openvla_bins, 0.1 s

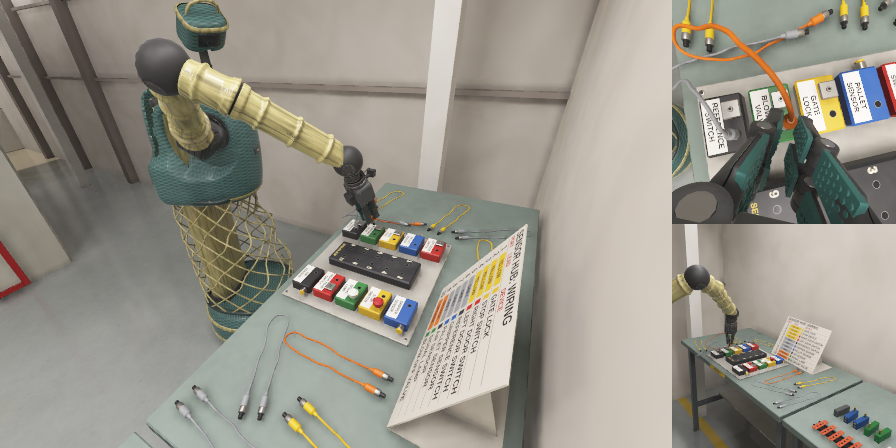R 111 -31 1036, 34 62 70, 54 48 -69, 14. Base. Camera 1510, -5 -85 -52

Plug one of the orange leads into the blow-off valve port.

128 133 132 128 129 127 0 128 128 128
